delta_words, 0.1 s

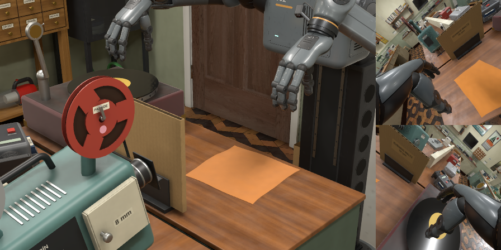R -149 495 1529, 0 100 0, -71 0 -70, 82, tips 17 -3 124, 28 95 125, 6 97 125, -17 96 121. L 220 498 1207, 0 100 0, 72 0 70, 83, tips 17 3 124, 28 -96 125, 6 -96 125, -17 -96 121. Camera 1584, -1 42 91, 100 2 0

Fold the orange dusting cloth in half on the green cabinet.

R right 37 down 4 near 37 tipnear 1 ccw 1 close 19t500510500i499488500m500488500r501488500 L left 7 down 13 away 1 tipleft 1 close 19t500490500i499512500m500512500r501512500
